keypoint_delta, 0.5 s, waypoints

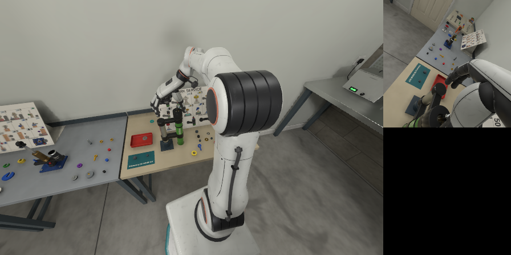R -116 462 542, 0 100 0, -99 0 -13, 124, tips 20 -11 176, 33 134 178, 9 135 178, -14 57 94, -31 55 85. Base. Head -23 48. Camera 1521, 0 74 67, 100 0 0

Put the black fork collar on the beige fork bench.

R536503505483500498516500503t502504501i501489500m500488499r500500500l500500500 B500500500 E502500
